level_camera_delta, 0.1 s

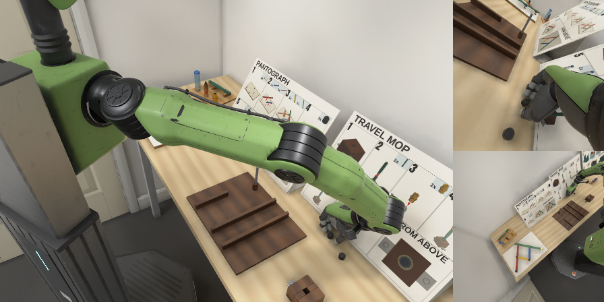R 290 738 535, 0 100 0, -36 0 93, 29, tips 15 25 124, 23 69 125, 6 69 125, -10 40 66. Base. Camera 755, 0 64 77, 100 0 0

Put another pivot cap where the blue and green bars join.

R500500500500500500494t500504500i500495500m500495500r500500500 B500500500
